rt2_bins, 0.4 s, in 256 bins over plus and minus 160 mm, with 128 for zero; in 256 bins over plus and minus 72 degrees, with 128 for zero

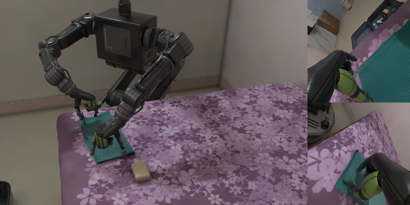R 500 119 35, 20 26 -95, -79 61 0, 27, tips 15 17 124, 15 76 125, 6 43 74, -10 40 66, -21 39 59. L 641 321 37, 18 11 -98, -80 60 -7, 72, tips 15 13 123, 15 -106 124, 6 -44 74, -10 -41 64, -22 -39 59. Camera 1399 933 861, -74 -41 -54, -49 87 1

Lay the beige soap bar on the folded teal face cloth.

0 129 127 129 128 128 128 183 128 128 128 128 128 128 128 128 128 128 128 128 128 128 128 129 127 128 128 128 128 63 128 128 128 128 128 128 128 128 128 128 128 128 128 128 128
